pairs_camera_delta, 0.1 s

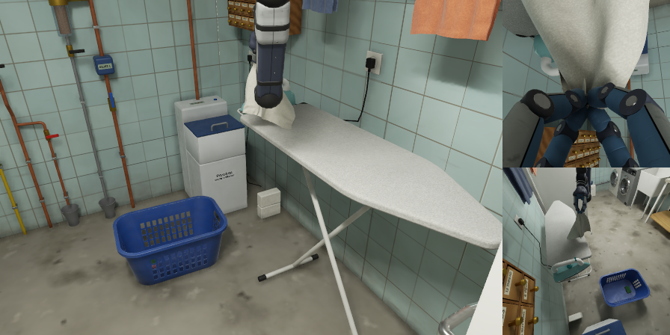R 40 -419 1420, 0 32 95, -78 -59 20, 5, tips 0 -10 147, 11 0 147, 0 12 147, -9 1 147. Base. Camera 1466, -2 -88 -47

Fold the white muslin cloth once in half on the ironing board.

position x=-55 y=+8 z=-4 rotation rx=-0.7 ry=-6.8 rz=-3.1 grip=-5 thumb thumb_x=+0 thumb_y=+15 thumb_z=-9 index index_x=-21 index_y=+0 index_z=-13 middle middle_x=+0 middle_y=-20 middle_z=-12 ring ring_x=+20 ring_y=-1 ring_z=-12 | base forward=+0 left=+0 turn_left=+0.0
